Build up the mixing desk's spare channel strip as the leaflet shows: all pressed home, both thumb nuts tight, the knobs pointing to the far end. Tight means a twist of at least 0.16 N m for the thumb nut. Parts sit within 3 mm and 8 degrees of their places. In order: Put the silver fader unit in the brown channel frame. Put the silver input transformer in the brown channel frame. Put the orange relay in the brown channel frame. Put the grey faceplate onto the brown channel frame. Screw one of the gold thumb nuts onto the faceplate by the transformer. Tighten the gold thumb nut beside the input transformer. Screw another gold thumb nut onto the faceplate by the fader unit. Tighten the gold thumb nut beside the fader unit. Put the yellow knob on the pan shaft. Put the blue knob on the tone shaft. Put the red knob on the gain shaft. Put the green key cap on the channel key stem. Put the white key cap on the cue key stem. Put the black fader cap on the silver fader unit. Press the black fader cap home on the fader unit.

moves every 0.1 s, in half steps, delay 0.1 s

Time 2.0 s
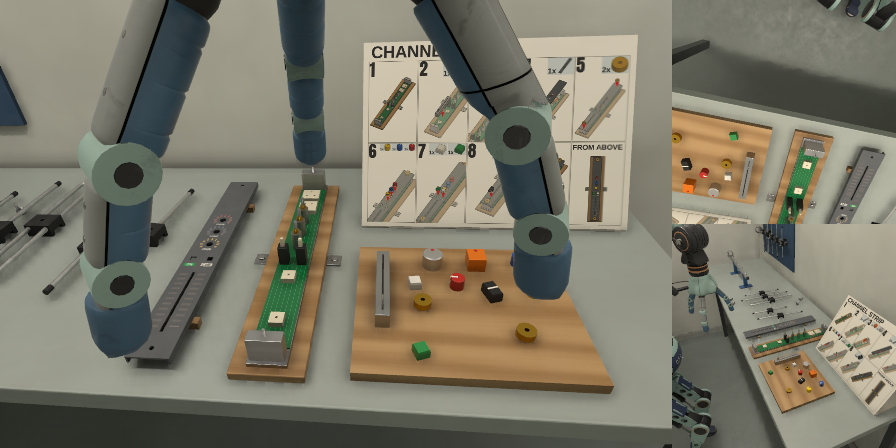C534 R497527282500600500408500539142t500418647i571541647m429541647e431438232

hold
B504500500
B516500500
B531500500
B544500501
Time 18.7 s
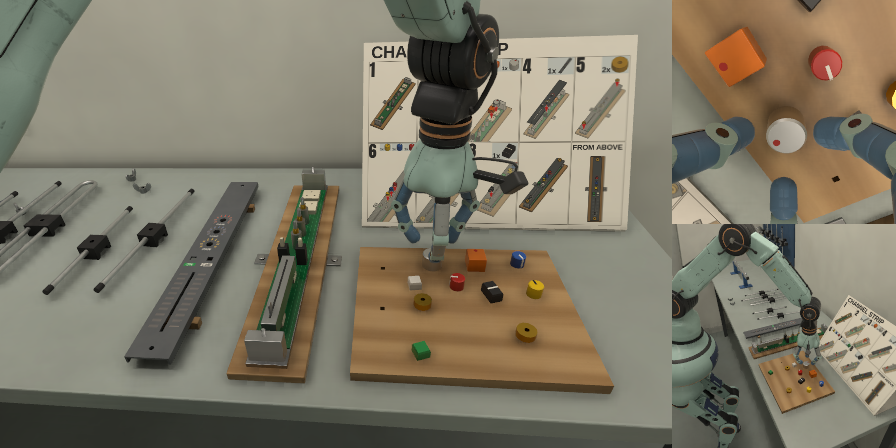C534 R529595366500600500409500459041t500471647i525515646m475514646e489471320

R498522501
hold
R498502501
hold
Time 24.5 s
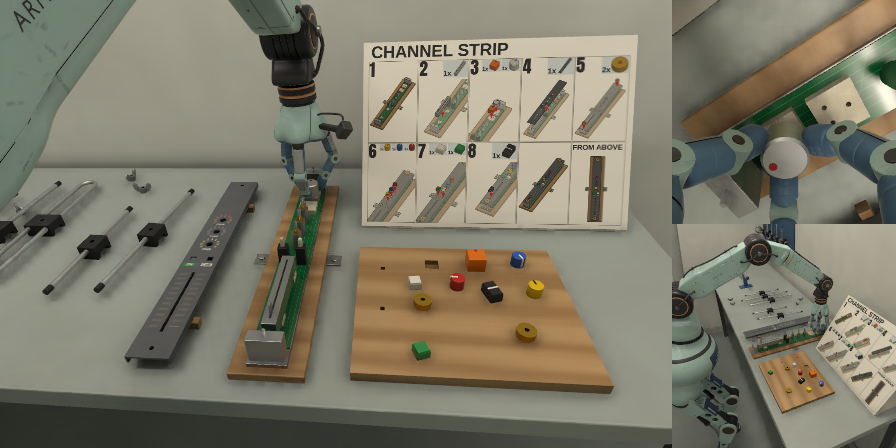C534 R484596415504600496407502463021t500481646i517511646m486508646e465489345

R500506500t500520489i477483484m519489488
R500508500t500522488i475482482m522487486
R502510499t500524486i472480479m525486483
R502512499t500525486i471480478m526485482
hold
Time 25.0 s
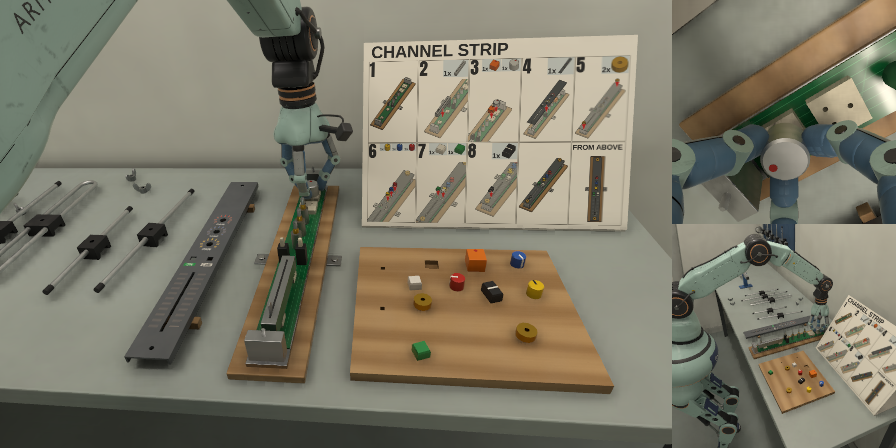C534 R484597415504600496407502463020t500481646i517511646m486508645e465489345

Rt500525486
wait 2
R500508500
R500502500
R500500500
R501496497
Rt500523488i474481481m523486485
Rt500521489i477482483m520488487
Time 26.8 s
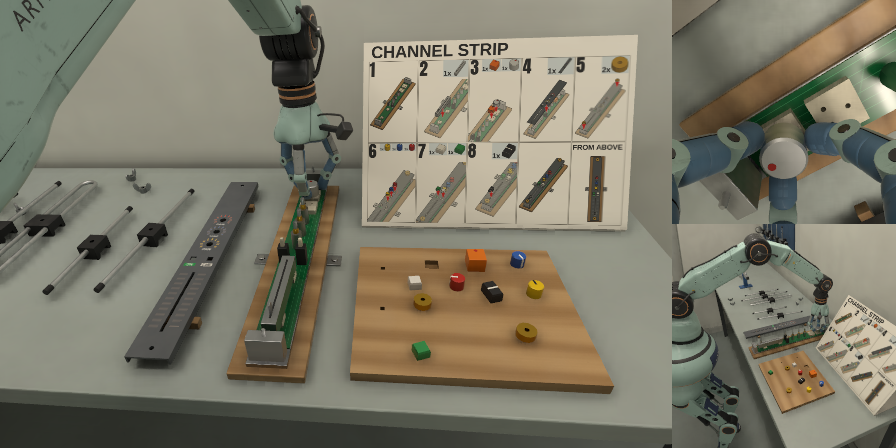C534 R484596415504600496407502463030t500476647i520513646m482510646e465489344

Rt500497500i503501500m494504500
Rm498501500
hold
hold
R500480500
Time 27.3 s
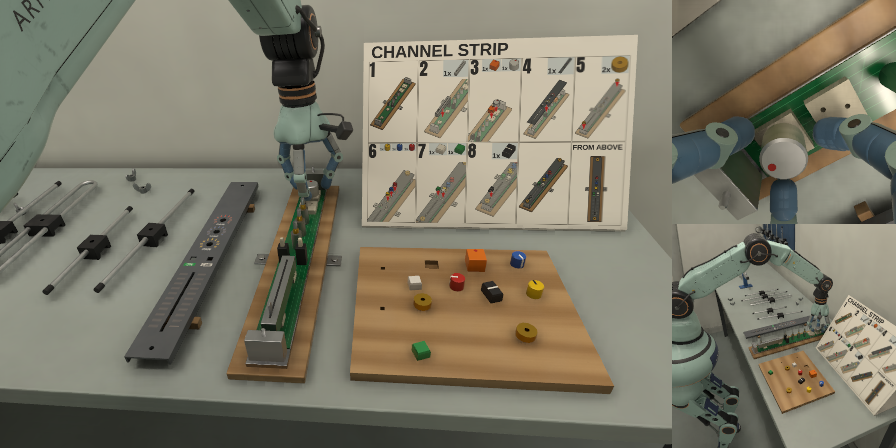C534 R484596415504600496407502463041t500471647i524514646m475514646e465489344

R501462497501502502500
R507452480504506503500
R519452460503508501500
R527468439501510502500
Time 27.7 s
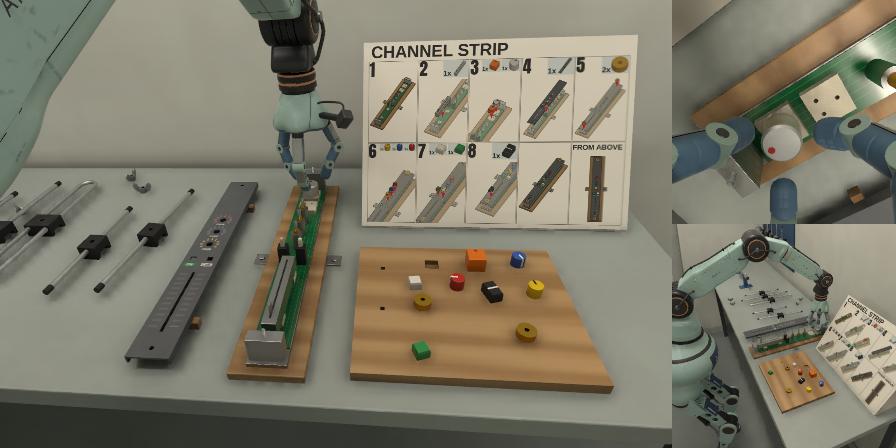C534 R485588412503600498406502466041t500471647i524514646m475514646e466480339

R532488427501512502500
R536496420501512502500
R539498418501514502500
R546500423501514502500
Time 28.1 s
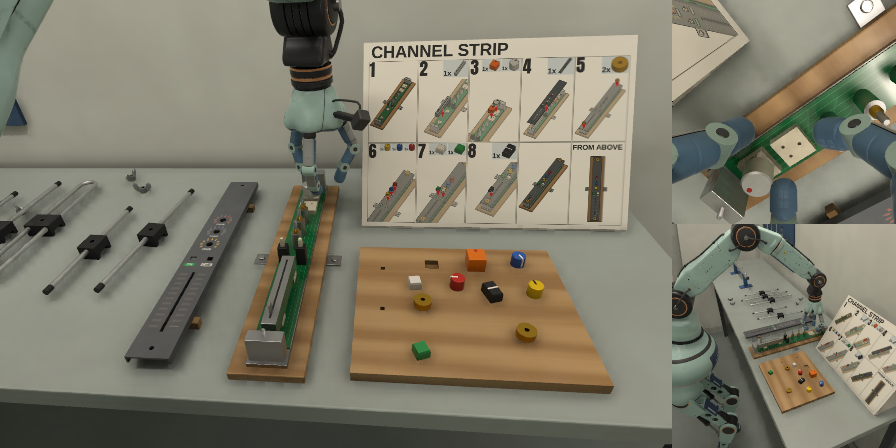C534 R492585396502600499403501474041t500471647i524514646m475514646e469469329

R554502433501514502500
R564504443501514502500
R573506454501516502500
R577504461500516500500
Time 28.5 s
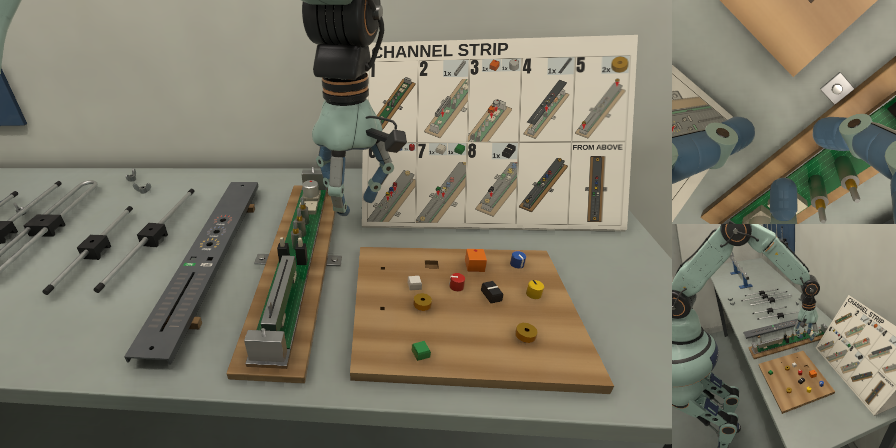C534 R505586382500600501401500485041t500471647i524514646m475514646e476466323

R581502461499516498500
R581502461498516501500
R580502459498516501500
R580504459499516498500
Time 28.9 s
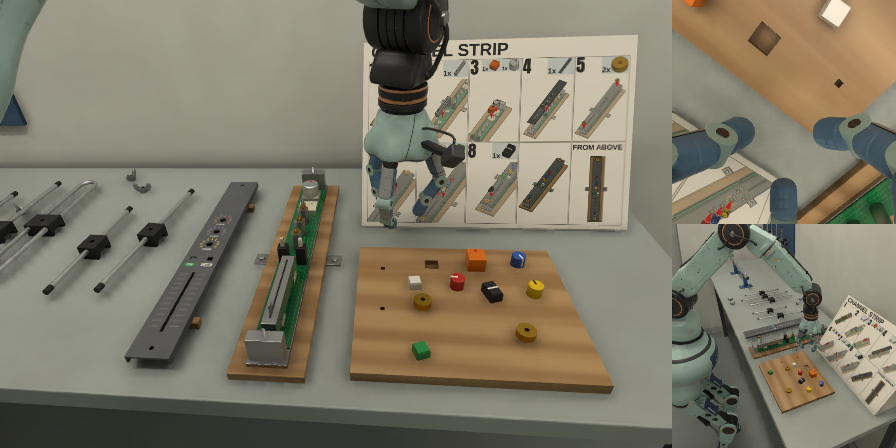C534 R522586374499600500400499497041t500471647i524514646m475514646e484468320

R580506462501516497500
R575516462500514500500
R566526467500512500500
R543542478499508498500
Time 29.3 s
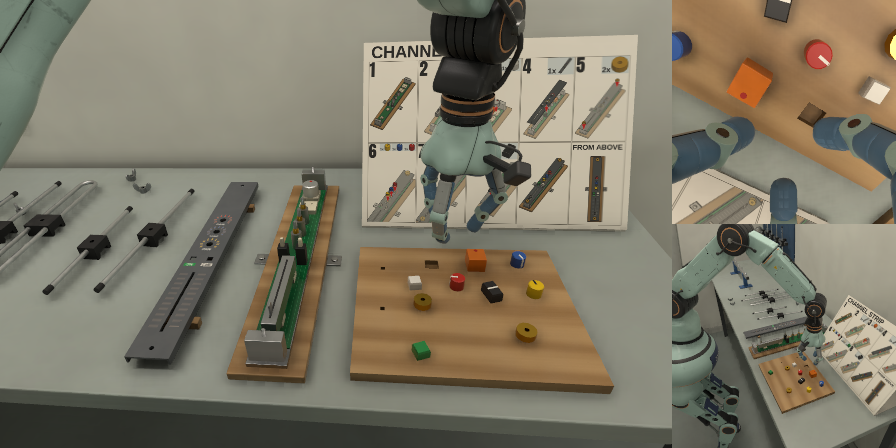C534 R539589366499600500400499508041t500471647i524514646m475514646e493472318

R514550492
R502546499
R500532500
R501516502
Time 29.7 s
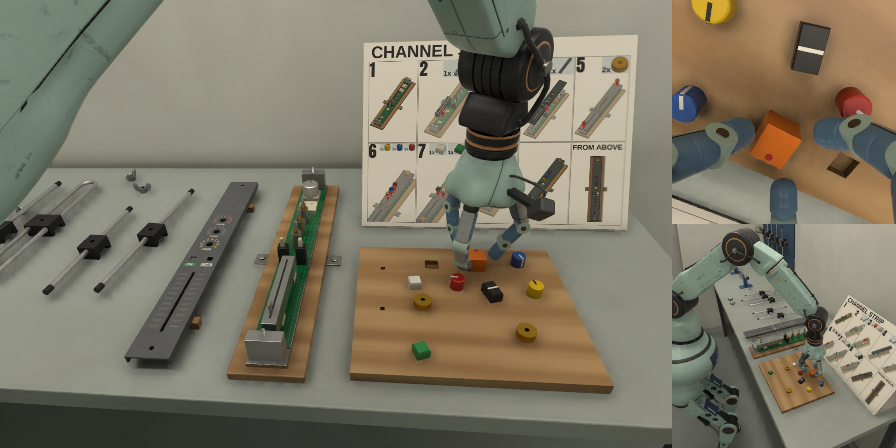C534 R543598364500600500401500510041t500471647i524514646m475514646e496477320

hold
hold
hold
hold
Rt500505500i496498500m504498500
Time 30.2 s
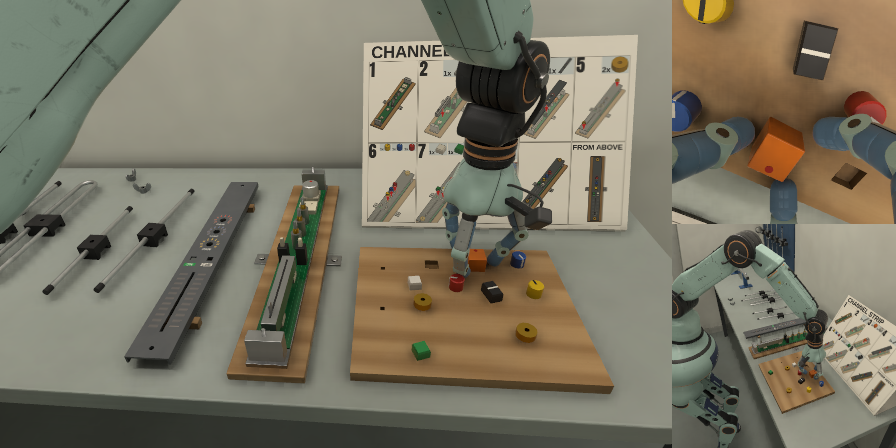C534 R543600364500600500401500510041t500471647i524514646m475514646e497478320

R499502503
R500502504t500505500i496498500
Rt500505500i496497500m504498500
Rt500505500i496497500m504498500
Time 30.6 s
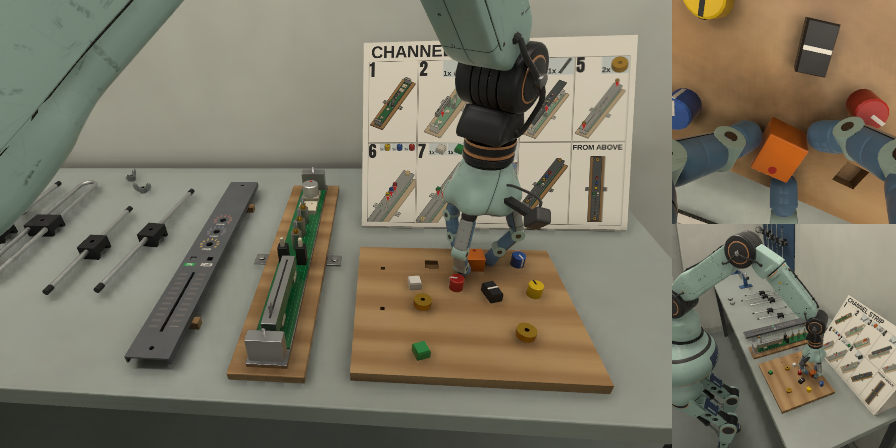C534 R543600365500600500401500510031t500477647i521512647m479512646e497478321

Rt500500499i501500500
Rt500499499m504498500
Rm504498500
Rm504498500
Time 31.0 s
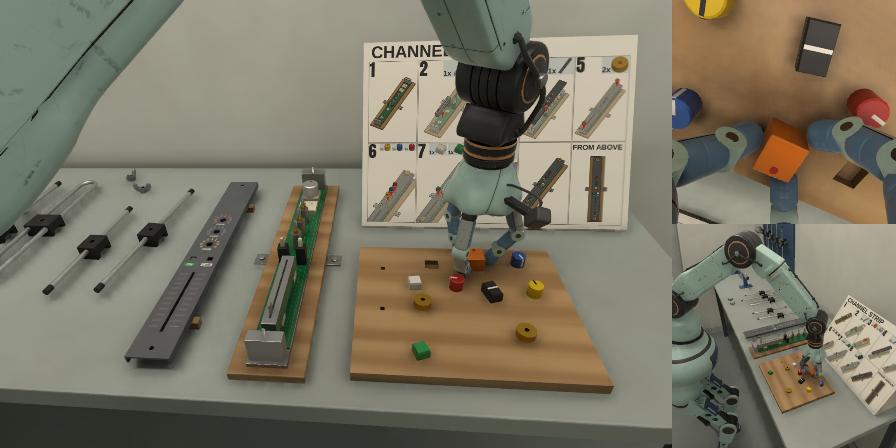C534 R543600365500600500401500510029t500477646i522512647m483510647e497478321

Rt500505498i493496497m505497497
Rt500511496i485491493m512493493
Rt500512496i485491493m512493493
Rt500513494i486491493m512493493
